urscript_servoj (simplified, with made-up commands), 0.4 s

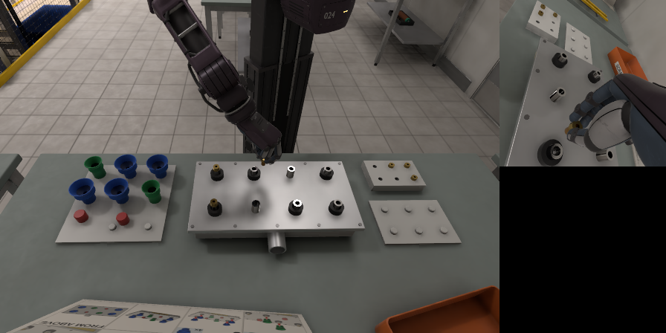R joints 29 103 -60 110 125 -27 -50, 356 -395 132, 0 1 -100, 83 56 1, 7, tips 12 28 105, 20 47 106, 5 49 105, -9 35 47, -18 35 43. Torso joints 741. Base. Camera 705 -670 583, -56 38 -74, 53 85 3
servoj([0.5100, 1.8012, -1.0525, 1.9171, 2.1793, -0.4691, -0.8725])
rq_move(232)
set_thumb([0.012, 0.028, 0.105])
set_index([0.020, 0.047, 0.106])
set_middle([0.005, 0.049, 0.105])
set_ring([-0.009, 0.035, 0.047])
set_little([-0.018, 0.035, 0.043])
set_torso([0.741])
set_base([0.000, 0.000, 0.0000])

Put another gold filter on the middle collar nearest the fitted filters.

servoj([0.5708, 1.8172, -1.1406, 1.8646, 2.3086, -0.5024, -1.0434])
rq_move(255)
set_thumb([0.013, 0.038, 0.102])
set_index([0.019, 0.042, 0.104])
set_middle([0.005, 0.045, 0.103])
set_ring([-0.009, 0.035, 0.048])
set_little([-0.018, 0.034, 0.043])
set_base([0.000, 0.000, -0.0001])
